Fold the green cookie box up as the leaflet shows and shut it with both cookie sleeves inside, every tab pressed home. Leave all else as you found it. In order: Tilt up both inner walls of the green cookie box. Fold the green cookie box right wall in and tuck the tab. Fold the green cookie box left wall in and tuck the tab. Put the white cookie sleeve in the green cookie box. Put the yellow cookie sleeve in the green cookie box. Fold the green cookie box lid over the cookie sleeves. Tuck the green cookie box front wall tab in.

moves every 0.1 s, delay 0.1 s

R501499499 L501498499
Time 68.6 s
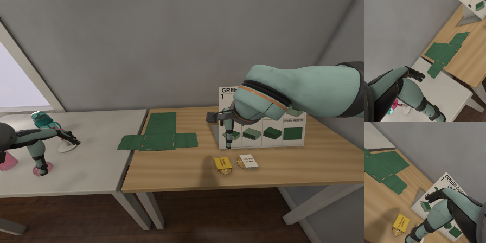C537 R533570317499600499512501599080t513490603i518589604m503589605e599520264 L414572302500600500487501401081t513510603i518411604m503410605e365558228

R501495498 L501495498e500494500
R501487497501500500500e498489496 L501488497501500500500e500484496
R501478497e497481493 L500479496e500473494
R500473497e496477493 L500473496e500468496
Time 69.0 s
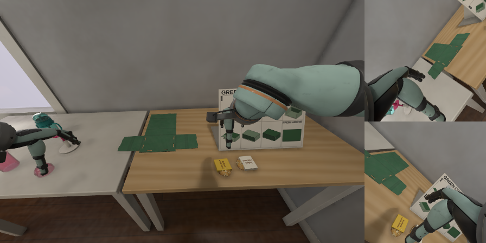C537 R533569317500600500512500599080t513490603i518589604m503589605e599520264 L414572303501600501487501401081t513510603i518411604m503410605e365557229

R500473497e495475493 L501472497e500465496
R501478498e496477494 L501477499e500466496
R502480500e496478494 L501479500e500468496
R501481501e496479495 L501480500e501469496
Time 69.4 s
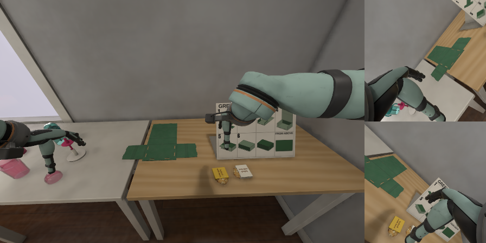C533 R534571325500600500512500599080t513490603i518589604m503589605e598522268 L415574311501600501487501401081t513510603i518411604m503410605e366556235

R501482500e496481496 L501482500e500472496
R501482499e496480496 L501481499e501470497
R501481500e496479495 L501480499e501468496
R501485500e496482497 L501483499e501470497
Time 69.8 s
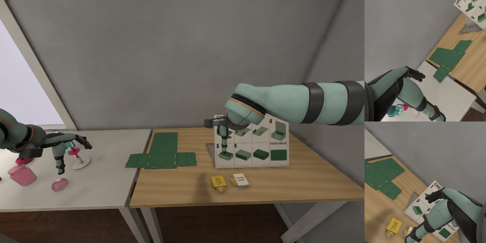C530 R535575333500600500512500599080t513490603i518589604m503589605e597522272 L416578319501600501487501401081t513510603i518411604m503410605e367553240

R501492500e497487499 L501490500500500500500e501477499
R501498500e498494500 L501496501e501488500
R502500500499500500500
R501499500
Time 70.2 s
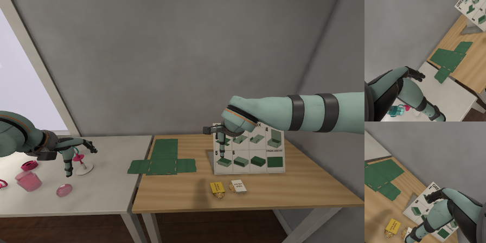C529 R536579336500600499512501599080t513490603i518589604m503589605e597524275 L417582323501600501487501401081t513510603i518411604m503410605e368552243

L501497499500500500500
hold
hold
R498500497500500502500
